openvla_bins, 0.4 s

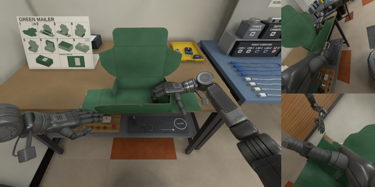R 94 40 623, -50 59 63, -87 -32 -38, 63, tips 122 2 32, 21 80 125, 4 81 125, -13 81 122, -28 83 109. L -237 160 476, 0 68 73, -76 48 -44, 42, tips 54 -91 68, 27 -143 97, 5 -153 102, -17 -145 98, -39 -123 85. Base. Head 0 37. Camera 1261, 0 -69 -73

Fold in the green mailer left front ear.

128 128 128 128 128 128 168 128 128 128 128 128 128 128 128 128 128 128 128 128 128 128 128 128 129 128 128 128 112 128 128 128 128 128 128 128 128 128 128 128 128 128 128 128 128 128 128 128 128
